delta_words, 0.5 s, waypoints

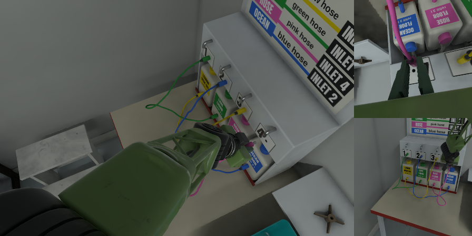R 216 730 301, 63 72 28, -41 0 91, 17. Base. Camera 1015, -1 88 48, 100 1 0

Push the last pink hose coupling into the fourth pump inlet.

R right 4 down 2 away 2 tipaway 0 close 17 B500500500
